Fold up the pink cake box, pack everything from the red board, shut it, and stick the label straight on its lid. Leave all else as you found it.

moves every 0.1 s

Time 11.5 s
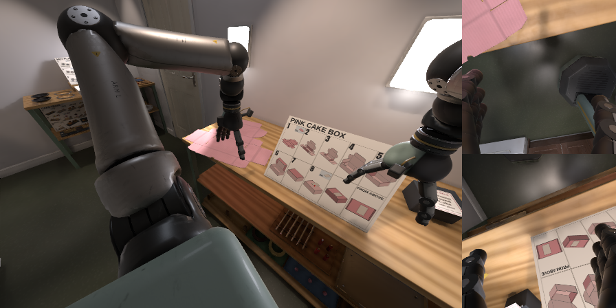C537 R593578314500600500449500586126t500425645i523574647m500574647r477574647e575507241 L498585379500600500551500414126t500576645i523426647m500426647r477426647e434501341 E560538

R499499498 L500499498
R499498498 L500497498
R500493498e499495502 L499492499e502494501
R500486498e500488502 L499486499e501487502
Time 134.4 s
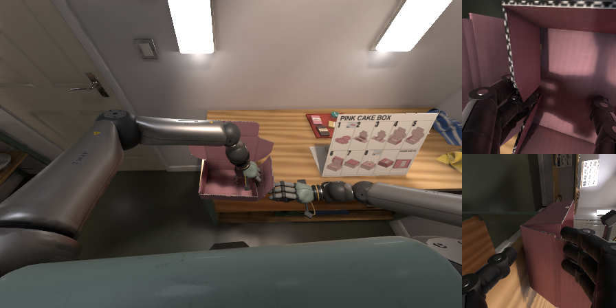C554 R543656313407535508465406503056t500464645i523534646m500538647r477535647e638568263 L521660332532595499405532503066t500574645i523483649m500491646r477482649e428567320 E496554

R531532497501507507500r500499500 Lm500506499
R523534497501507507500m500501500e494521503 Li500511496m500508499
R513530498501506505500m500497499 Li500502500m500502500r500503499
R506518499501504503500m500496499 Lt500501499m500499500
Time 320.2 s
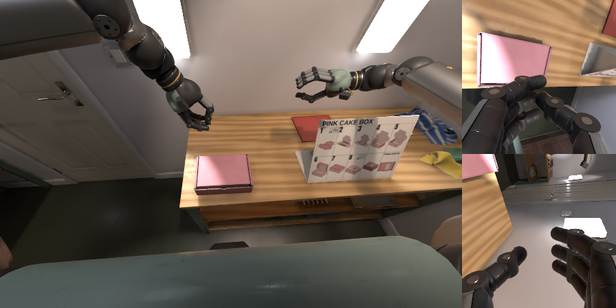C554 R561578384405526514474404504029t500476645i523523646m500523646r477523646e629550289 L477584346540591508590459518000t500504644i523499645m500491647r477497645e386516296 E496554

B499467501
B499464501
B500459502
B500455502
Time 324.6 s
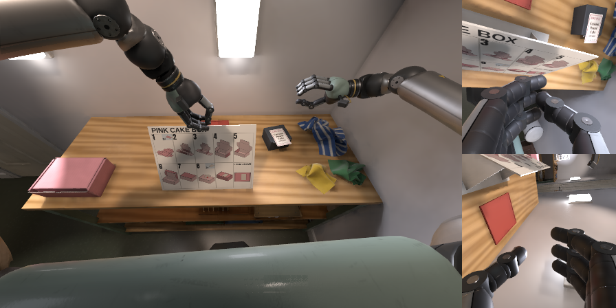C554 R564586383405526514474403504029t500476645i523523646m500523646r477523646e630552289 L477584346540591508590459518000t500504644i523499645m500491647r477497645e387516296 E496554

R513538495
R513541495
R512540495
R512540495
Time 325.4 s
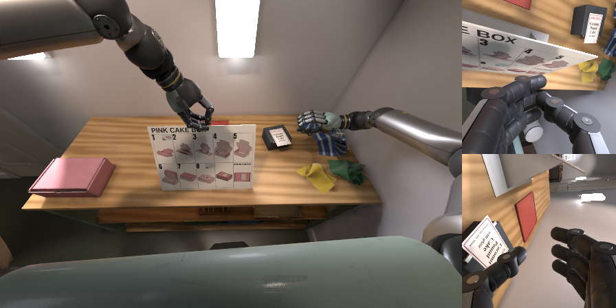C554 R575620380404526514474403504029t500476645i523523646m500523646r477523646e626564292 L477584346540591508590459518000t500504644i523499645m500491647r477497645e387516296 E496554

R513540495
R512536495
R510531495
R505518496
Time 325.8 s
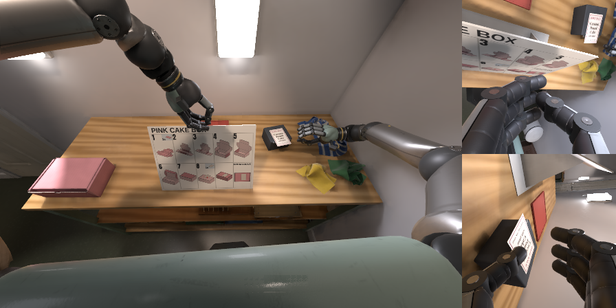C554 R581637378404526514474403504029t500476645i523523646m500523646r477523646e621573296 L477584346540591508590459518000t500504644i523499645m500491647r477497645e387516296 E496554

hold
hold
R499498499
hold
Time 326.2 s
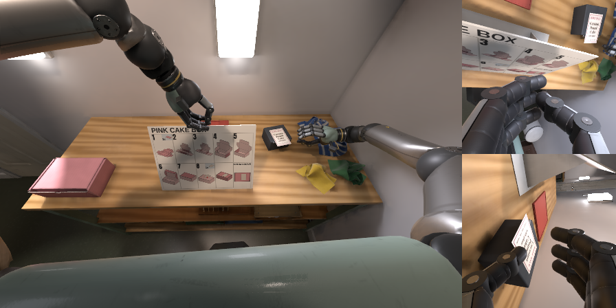C554 R582638378405526514474403504029t500476645i523523646m500523646r477523646e620574296 L477584346540591508590459518000t500504644i523499645m500491647r477497645e387516296 E496554

R499500499
R499510499
R498521499
R492522500
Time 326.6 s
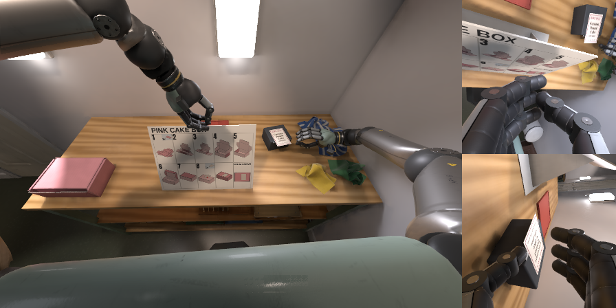C554 R582643378405526514474403504029t500476645i523523646m500523646r477523646e617577298 L477584346540591508590459518000t500504644i523499645m500491647r477497645e387516296 E496554

R487516501
R483510501
R481505500
R480502500
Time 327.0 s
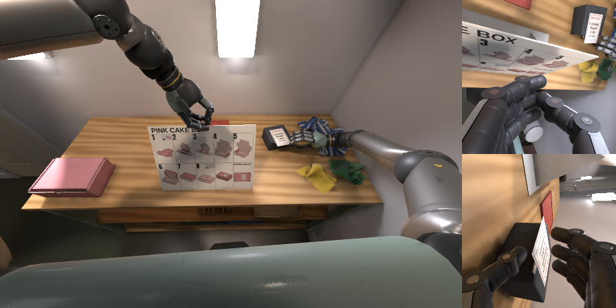C554 R574649379404526514474403504029t500476645i523523646m500523646r477523646e614581299 L477584346540591508590459518000t500504644i523499645m500491647r477497645e387516296 E496554

R483502501
R489501500
hold
R499498499
hold
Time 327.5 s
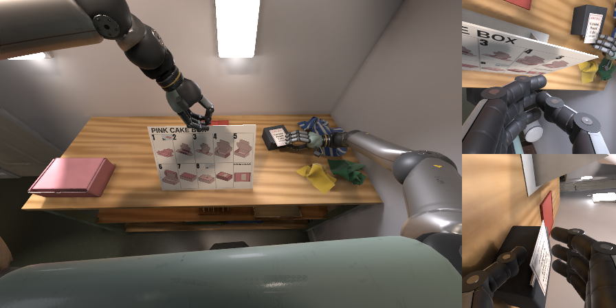C554 R571650380405526514474403504029t500476645i523523646m500523646r477523646e614581299 L477584346540591508590459518000t500504644i523499645m500491647r477497645e387516296 E496554

Rt500503501m500498501
Rm500494498
Rt500503501m500494498
Rt500503501m500494498
Rt500504501m500495498
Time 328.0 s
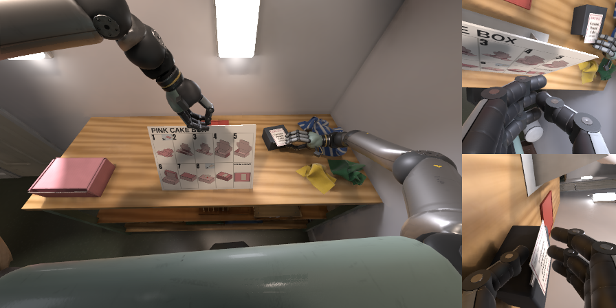C554 R571649380405526514474403504020t500479646i523523646m500517645r477523646e614581299 L477584346540591508590459518000t500504644i523499645m500491647r477497645e387516296 E496554

Rt500504500m500495498
Rt500505500m500495498
Rt500506499m500496499
Rt500506499m500496499
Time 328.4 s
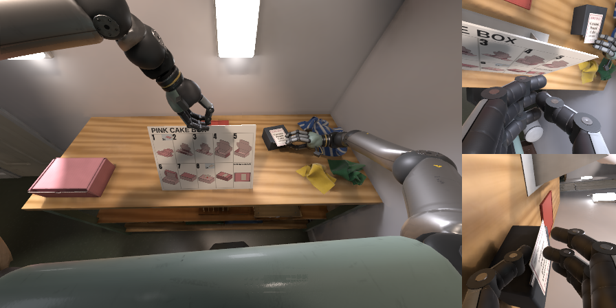C554 R571649380405526514474403504010t500484646i523523646m500511643r477523646e614581299 L477584346540591508590459518000t500504644i523499645m500491647r477497645e387516296 E496554

Rt500506499m500496499
Rt500505499m500496499
Rm500496499
Rm500496499
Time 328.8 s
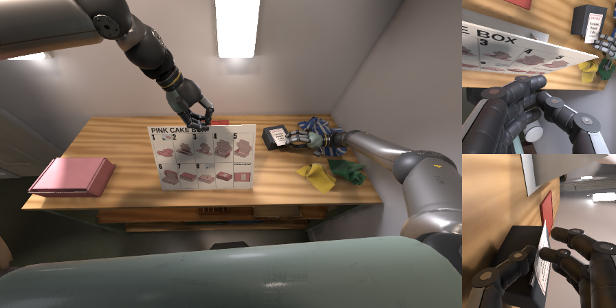C554 R571649380405526514474403504001t500489645i523523646m500508642r477523646e614581299 L477584346540591508590459518000t500504644i523499645m500491647r477497645e387516296 E496554

R499497498m500496499
R499490498m500496499
R499481499m500496499
R499475500t500502500m500496498
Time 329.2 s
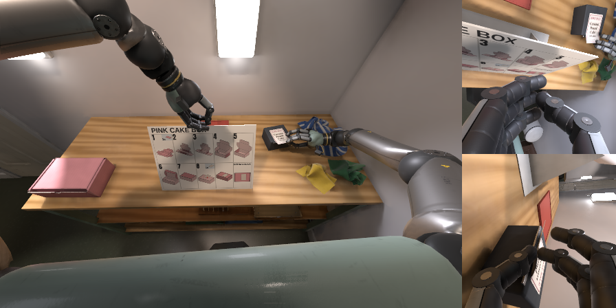C554 R571646380405526514474403504000t500489645i523523646m500505642r477523646e616579298 L477584346540591508590459518000t500504644i523499645m500491647r477497645e387516296 E496554

R498473502t500503499m500495497
R497470505t500505499
R496465509t500505499m500495498
R495461510t500506498
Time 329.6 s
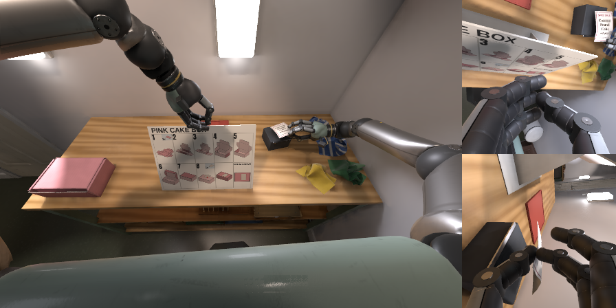C554 R570633383405526515474403504000t500490645i523523646m500504641r477523646e620572297 L477584346540591508590459518000t500504644i523499645m500491647r477497645e387516296 E496554

R495457507
R497452501
R497447497
R498444495
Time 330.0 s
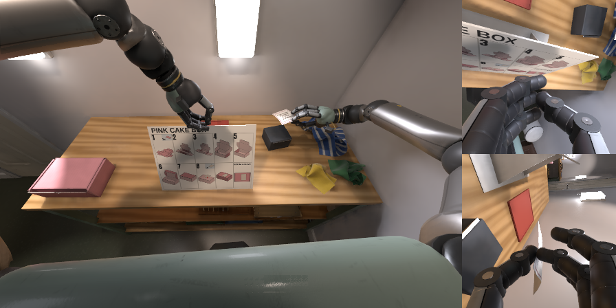C554 R569616384405526515474404504000t500490645i523523646m500504641r477523646e625563294 L477584346540591508590459518000t500504644i523499645m500491647r477497645e387516296 E496554

R497443495e511475490
R497443495
R498447496
R498450497
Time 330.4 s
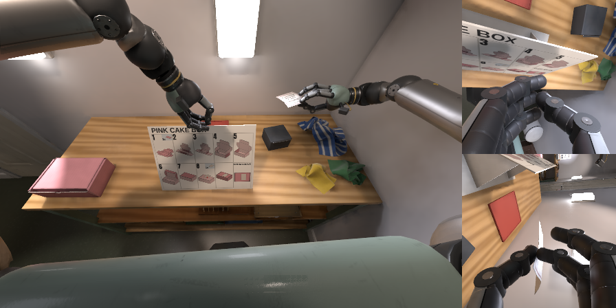C554 R568592383405526515474404504000t500490645i523523646m500504641r477523646e630553289 L477584346540591508590459518000t500504644i523499645m500491647r477497645e387516296 E496554

R498457497
R499474497
R499491498
hold
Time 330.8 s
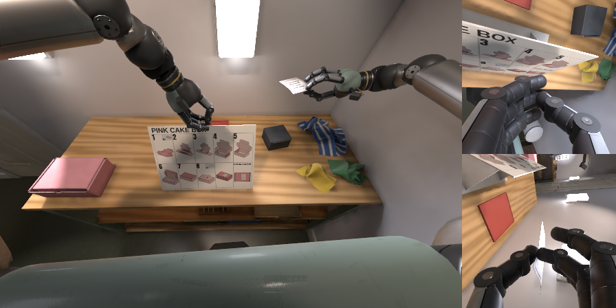C554 R568578383405526515474404504000t500490645i523523646m500504641r477523646e630549288 L477584346540591508590459518000t500504644i523499645m500491647r477497645e387516296 E496554

R498499499
hold
B500504500
B500511499
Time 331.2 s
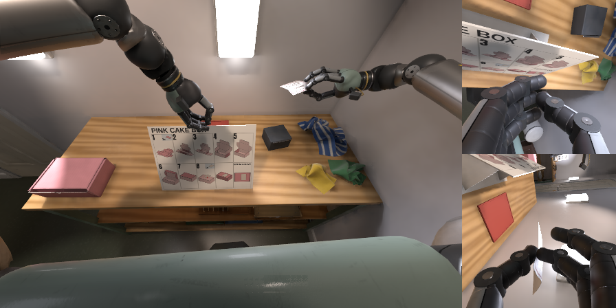C554 R568578382405526514474403504000t500490645i523523646m500504641r477523646e630549288 L477584346540591508590459518000t500504644i523499645m500491647r477497645e386516296 E496554

B500519499
B500527499
B501535498
B501542497
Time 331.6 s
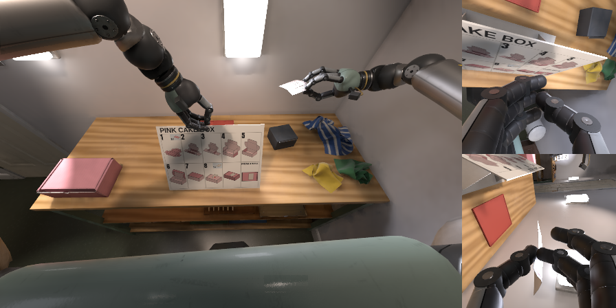C554 R567578382405526514474403504000t500490645i523523646m500504641r477523646e627549287 L476584346540591508590459518000t500504644i523499645m500491647r477497645e383516296 E496554

B501549497
B501554497
B501558497
B501563497
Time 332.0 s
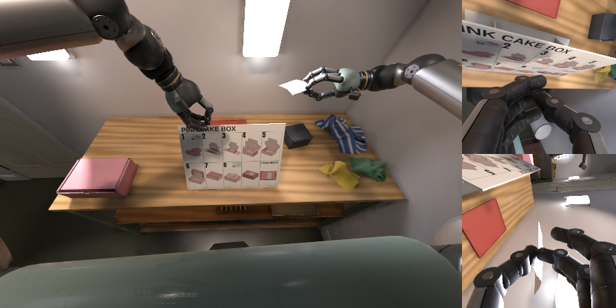C554 R567578382405526514474403504000t500490645i523523646m500504641r477523646e630549288 L476584346540591508590459518000t500504644i523499645m500491647r477497645e386516296 E496554

B501566497
B501568496
B501571496
B501571496
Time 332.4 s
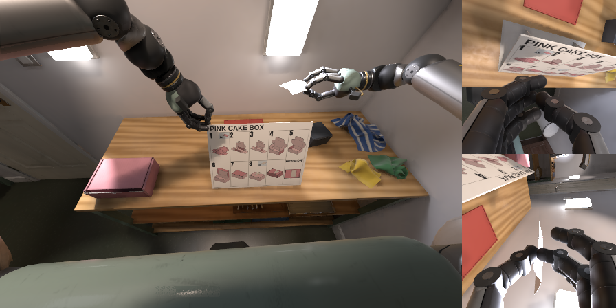C554 R567578383405526514474403504000t500490645i523523646m500504641r477523646e630549288 L477584346540591508590459518000t500504644i523499645m500491647r477497645e386516296 E496554

B501571496
B501571496
B501567497
B501564497
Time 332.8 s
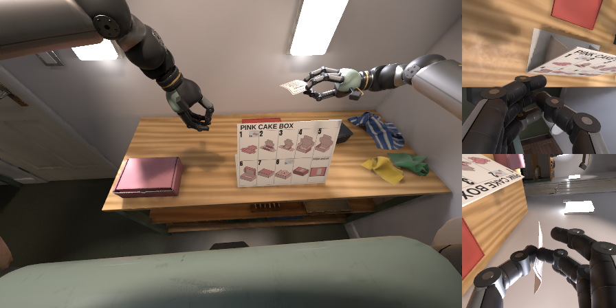C554 R568577383405526514474404504000t500490645i523523646m500504641r477523646e631549288 L477584346540591508590459518000t500504644i523499645m500491647r477497645e387516296 E496554

B501561497
B501557497
B501551497
B501544497
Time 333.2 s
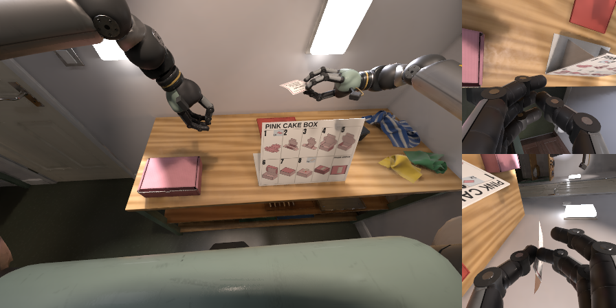C554 R568577383405526514474404504000t500490645i523523646m500504641r477523646e631549288 L477584346540591508590459518000t500504644i523499645m500491647r477497645e388516296 E496554

B500539498
B500531498
B500524499
B500516499
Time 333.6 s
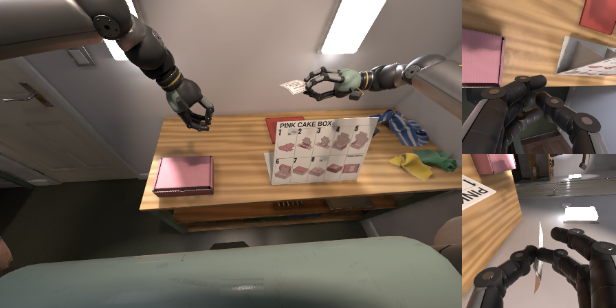C554 R568577383405526514474404504000t500490645i523523646m500504641r477523646e631549288 L477584346540591508590459518000t500504644i523499645m500491647r477497645e388516296 E496554

B500508500
hold
hold
hold
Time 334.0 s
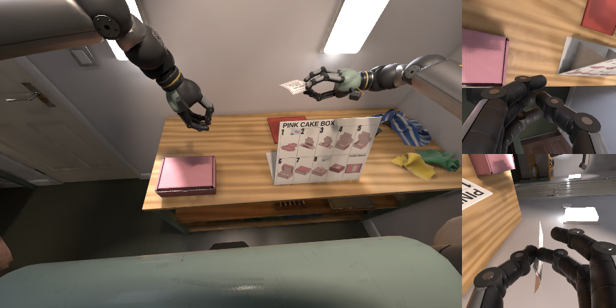C554 R568578383405526514474403504000t500490645i523523646m500504641r477523646e630549288 L477584346540591508590459518000t500504644i523499645m500491647r477497645e387516296 E496554

hold
hold
R495499498 L497500499
R484503494499499498500 L494504500
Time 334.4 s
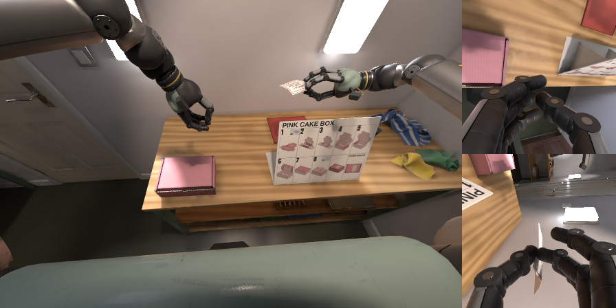C554 R568578383405526514474403504000t500490645i523523646m500504641r477523646e630549288 L477584346540591508590459518000t500504644i523499645m500491647r477497645e387516296 E496554

R471507490497499496500 L491508500500500499500
R461508487497499495500 L488510500
R456508482497499495500 L485511500501500499500
R456506477497500495500 L484511500
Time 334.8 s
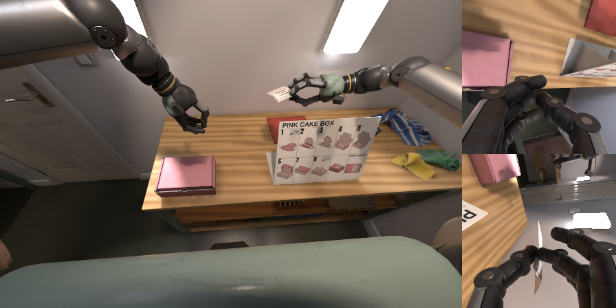C554 R552582377406533511468406507000t500490645i523523646m500504641r477523646e631550287 L472588347541591509589458517000t500504644i523499645m500491647r477497645e383519294 E496554

R457506474497500495500 L484511499
R457506473498500496500 L485512499
R455508473498500497500e499502501 L483514499
R454511474498501498500e497503502 L482515500501500499500
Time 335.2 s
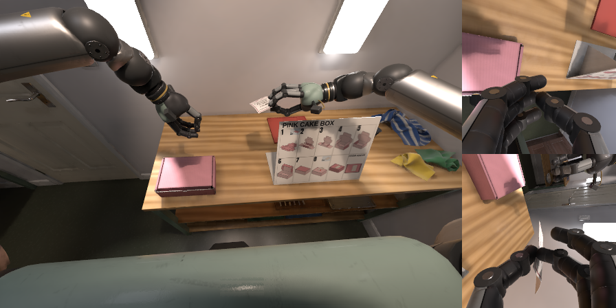C554 R533585366409539510462408511000t500490645i523523646m500504641r477523646e632552285 L466594347541591509589458517000t500504644i523499645m500491647r477497645e378523292 E496554

R455514476498502499500e496507505 L481514500
R455516476498502500500e494511508 L481514501
R456518477497503502500e493512511 L482514501500500501500
R458519478497503503500e492513511 L483514501
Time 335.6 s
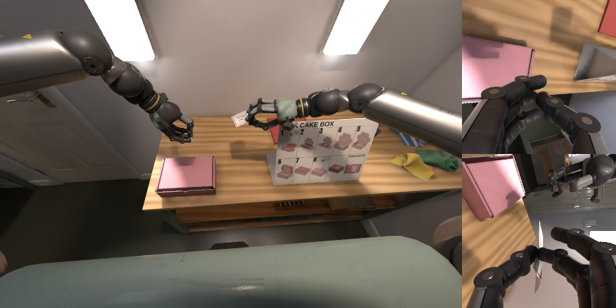C554 R516592357409540511462409515000t500490645i523523646m500504641r477523646e630556288 L459600348542590510589457517000t500504644i523499645m500491647r477497645e374527289 E496554

R458521477497504503500e490516513 L483515501
R458519478497504504500e488518514 L483514501500500501500
R457520478496504505500e485521516 L482515500
R457521478496505505500e483522517 L482515500500499502500
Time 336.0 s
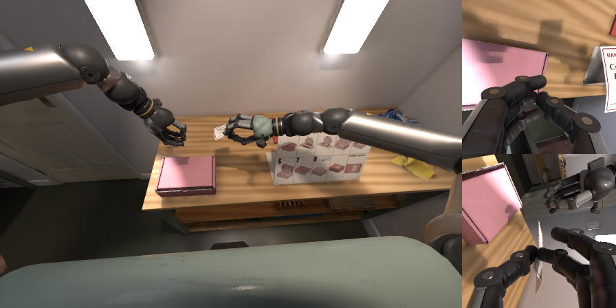C554 R495602347408535515469408523000t500490645i523523646m500504641r477523646e625563294 L450607349540591509589459517000t500504644i523499645m500491647r477497645e371530287 E496554

R459521478496505504500 L483515500
R459520479497505503500 L483514499500500502500
R458520479497506503500 L482514500
R459521479497506502500 L483514501499500502500
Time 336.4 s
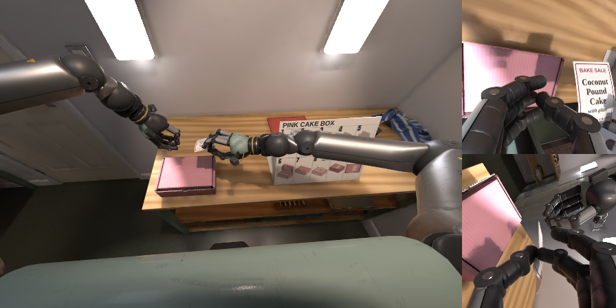C554 R477611338407531520476408531000t500490645i523523646m500504641r477523646e616575301 L443614349538592509590461517000t500504644i523499645m500491647r477497645e369532285 E496554

R461522480497505501500e470529514 L483514500499500502500
R464524479496505501500e469529511 L485514500499500502500
R469526479496505501500e471529506 L485513499499500502500
R480527485e480525500 L486511498499500502500
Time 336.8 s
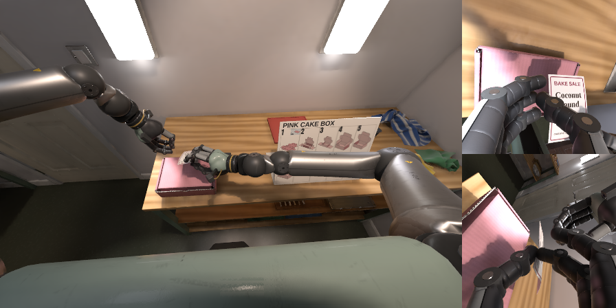C554 R463620331408531525479409537000t500490645i523523646m500504641r477523646e603587306 L437620350536593508591463518000t500504644i523499645m500491647r477497645e369534284 E496554

R490527490499502500500e487520497 L487510498499500502500
R497517495 L493506498500500502500
hold
hold
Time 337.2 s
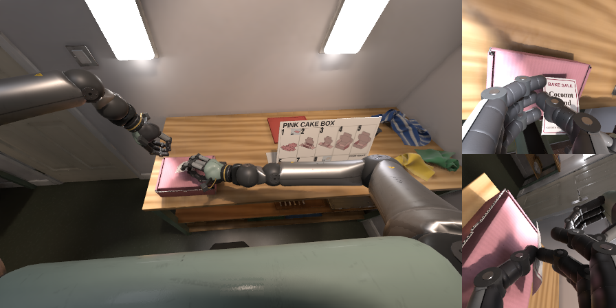C554 R458629328409532527480410539000t500490645i523523646m500504641r477523646e600593305 L432623349534594507592466518000t500504644i523499645m500491647r477497645e368535283 E496554

hold
hold
R501500500
R502500500 L502499500
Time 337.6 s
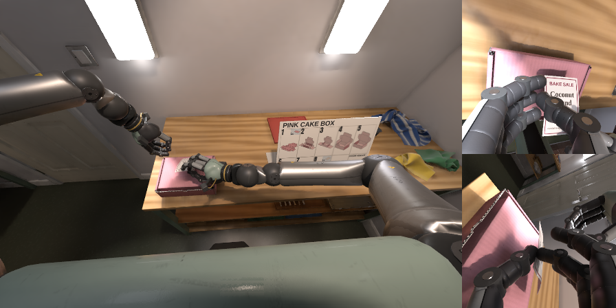C554 R458629328409532527480410539000t500490645i523523646m500504641r477523646e600593305 L432623349534594507592466518000t500504644i523499645m500491647r477497645e368535284 E496554

R503500500
L502499500
hold
hold
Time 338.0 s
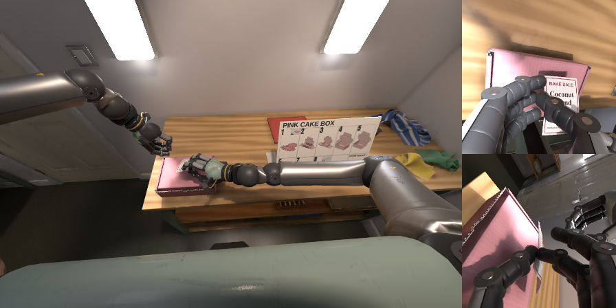C554 R459629328409532527480410539000t500490645i523523646m500504641r477523646e600593305 L432623350533594507592466518000t500504644i523499645m500491647r477497645e368535284 E496554

R501507501499500503500
R501515503498501506500
R501516502496502505500
R501513500494502504500 L503500499
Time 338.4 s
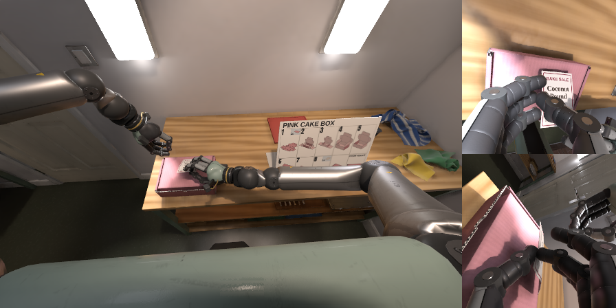C554 R459634329408528527486411542000t500490645i523523646m500504641r477523646e600597302 L432623350533594507592466518000t500504644i523499645m500491647r477497645e369535284 E496554

R501509499492501502500 L515508498499500504500
R500506498491500500500 L528518497498500508500
R501505499490500500500 L535523498498500510500e532498536
R502504499490500500500 L535524498498500510500
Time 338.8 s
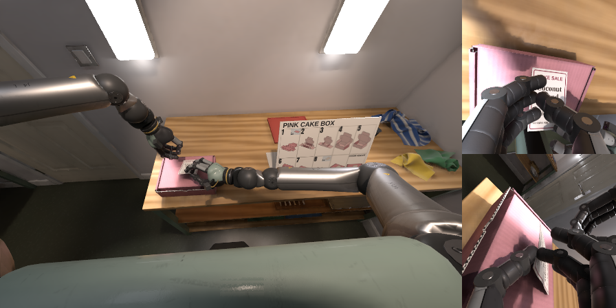C554 R459638329407529524487417554000t500490645i523523646m500504641r477523646e599598302 L442630349524597505595475519000t500504644i523499645m500491647r477497645e377535294 E496554

R501502498490500499500 L532522498499500509500
R500501498490500499500 L528522497499500507500
R500502498490500499500e498494506 L519519498500500504500
R500502498490500499500 L510515499
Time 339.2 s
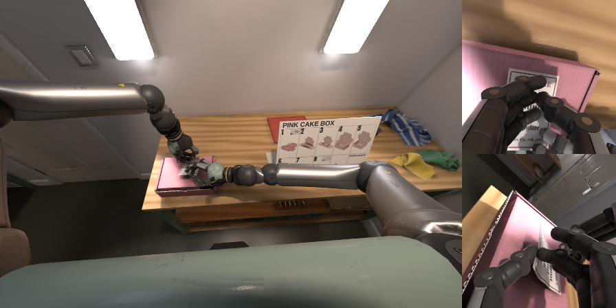C554 R459639328408534519487426566000t500490645i523523646m500504641r477523646e598596303 L453640349514599503597486519000t500504644i523499645m500491647r477497645e389538305 E496554

R499501499494500500500 L504512500
L503512499500500500500
L503511499
L503510500
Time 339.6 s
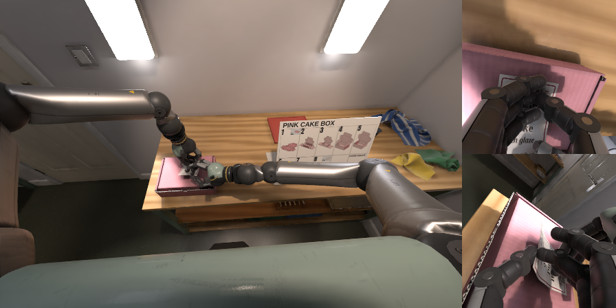C554 R459640328408535517487430570000t500490645i523523646m500504641r477523646e598596303 L455645349514599503597486519000t500504644i523499645m500491647r477497645e392541307 E496554

R501500499 L502506500
L501504499
hold
hold
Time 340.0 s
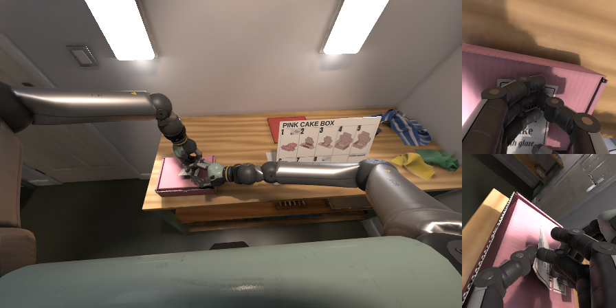C554 R459640329408535517487430570000t500491645i523523646m500504641r477523646e598596304 L455646350514599503597486520000t500504644i523499645m500492646r477497645e392541308 E496554

Rt500500499i500505501m500502500r500505501
Rm500503500
Ri500505501
Rt500500498i500504500m500503500r500504500
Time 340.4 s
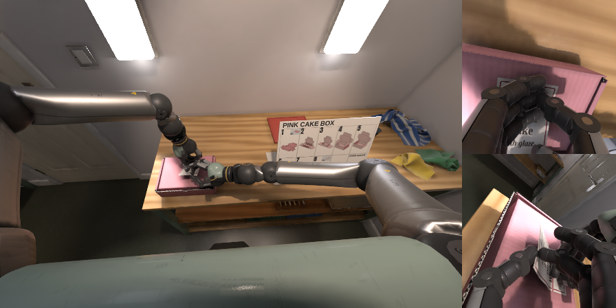C554 R459640329408535517487430570000t500490645i523527647m500506641r477527647e598596304 L455646350514599503597486520000t500505644i523499645m500492646r477498645e392541308 E496554

Rt500500499i500504500m500504501r500504500
Ri500504500m500504501r500504500
Ri500504500m500504501r500504500
Rt500501501i500504500m500504501r500504500
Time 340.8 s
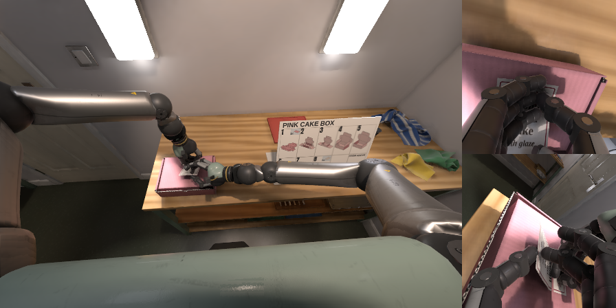C554 R459640329408535517487430570003t500490644i523532647m500510642r477531647e598596304 L455646350514599503597486520000t500504644i523499645m500492646r477498644e392541308 E496554

Rt500503501i500504500m500504501r500504500
Rt500504500i500504500m500504501r500504500
Rt500503501i500504500m500504501r500504500
Rt500501501i500504500m500504501r500504500
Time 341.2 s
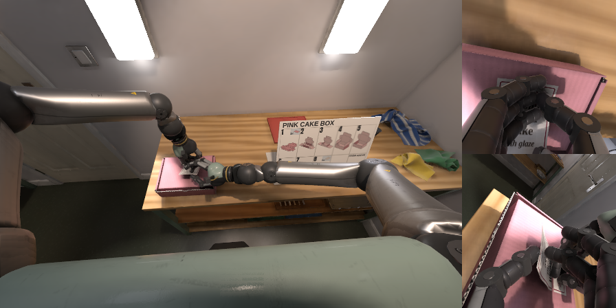C554 R459640329408535517487430570004t500492645i523535647m500514643r477535647e598596304 L455646350514599503597486520000t500504644i523499645m500492646r477498644e392541308 E496554

Rt500497501m500504501r500504500
Rt500496500i500503499m500504500r500503499
Rt500498498i500503499m500504500r500503499
R500500500t500498498m500504500
